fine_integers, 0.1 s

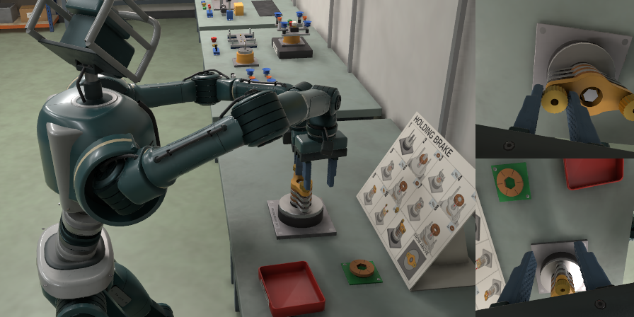R 507 -155 207, 0 1 -100, -100 7 0, 47. L 546 49 138, 1 0 -100, -31 -95 0, 30. Base. Camera -27 -1226 883, 27 85 -46, 95 -31 -1
50750,-15489,20709,-21397,22916,30,4743,54598,4919,13820,-31015,4878,-95,2969,0,0,0

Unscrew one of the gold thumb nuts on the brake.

50759,-15487,20743,-21393,22912,28,4743,54719,4990,13820,-31314,-2087,-86,0,-5,-13,0
